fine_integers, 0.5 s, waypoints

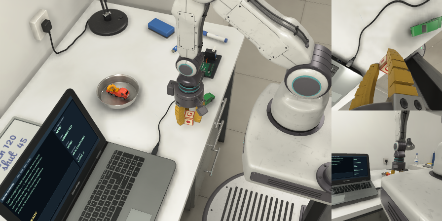R 366 -6 69, 0 0 -100, -51 -86 0, 38. Camera 134 768 1072, 24 -60 -77, -94 -34 -3
36594,-592,6912,30314,-8243,34,3754

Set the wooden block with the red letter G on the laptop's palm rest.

39039,17420,7256,30324,-8113,3,2687
